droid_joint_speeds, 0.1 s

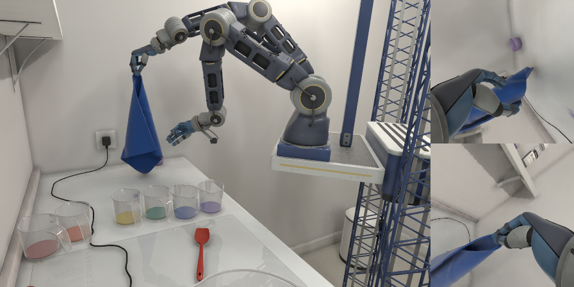R joints -5 36 32 78 120 -27 -128, 833 142 441, 25 7 -97, 93 25 26, 0, tips 11 36 105, 19 36 103, 2 45 107, -8 36 47. L joints 10 50 24 131 16 -65 -87, 711 100 174, 58 57 -58, -70 71 0, 48, tips 13 -9 105, 19 -69 106, 5 -69 105, -9 -34 56. Torso joints 753. Camera 189 1112 494, 31 -91 -28, -95 -32 2

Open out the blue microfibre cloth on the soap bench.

[0.00, 0.00, 0.00, 0.00, 0.00, 0.00, 0.00, 1.00, 0.000, 0.000, 0.000, 0.000, 0.000, 0.000, 0.000, 0.000, 0.000, 0.000, 0.000, 0.000, 0.43, -0.05, -0.15, 0.03, -1.13, 0.35, 0.10, 0.46, -0.001, -0.037, -0.005, 0.000, 0.009, -0.005, 0.000, 0.027, -0.005, 0.000, 0.000, -0.009, 0.000]
